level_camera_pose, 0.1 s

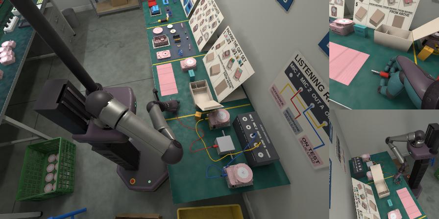R -66 1000 605, -7 89 45, 99 0 15, 14, tips 18 26 106, 18 68 108, 6 44 74, -10 40 66, -21 39 60. Base. Camera 997, -10 87 49, 99 11 0
R484750401493589545599500515014t500500500i500500500m500500500r500500500l500500500 B500500500

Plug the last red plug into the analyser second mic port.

R484750401493589545599500515015i499500500m500500499r500500499
